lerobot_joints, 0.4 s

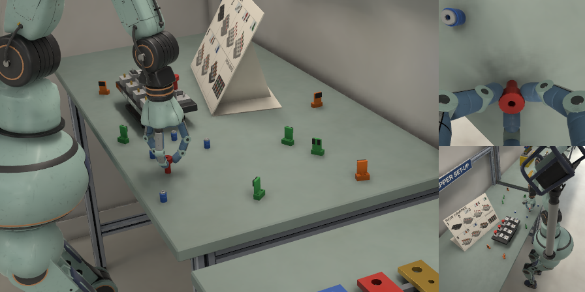R joints 47 15 136 13 24 4, 213 -244 37, 0 0 -100, 47 -88 0, 20, tips 0 -18 145, 16 9 145, -15 8 145. Torso joints 285. Base. Camera -180 -1578 724, 33 84 -43, 92 -39 -6
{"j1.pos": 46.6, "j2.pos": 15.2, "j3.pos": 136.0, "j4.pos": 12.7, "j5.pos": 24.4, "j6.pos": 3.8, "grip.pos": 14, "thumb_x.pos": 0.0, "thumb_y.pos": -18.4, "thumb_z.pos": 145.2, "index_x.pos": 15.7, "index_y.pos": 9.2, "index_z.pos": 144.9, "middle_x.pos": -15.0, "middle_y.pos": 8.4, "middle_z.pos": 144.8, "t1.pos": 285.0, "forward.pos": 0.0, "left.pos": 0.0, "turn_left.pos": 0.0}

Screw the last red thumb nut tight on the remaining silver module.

{"j1.pos": 44.3, "j2.pos": 8.3, "j3.pos": 135.7, "j4.pos": 9.8, "j5.pos": 30.9, "j6.pos": -5.2, "grip.pos": 4, "thumb_x.pos": 0.0, "thumb_y.pos": -7.7, "thumb_z.pos": 140.5, "index_x.pos": 1.2, "index_y.pos": 1.1, "index_z.pos": 137.3, "middle_x.pos": -0.3, "middle_y.pos": 0.6, "middle_z.pos": 137.1, "t1.pos": 285.1, "forward.pos": 0.0, "left.pos": 0.1, "turn_left.pos": 0.0}
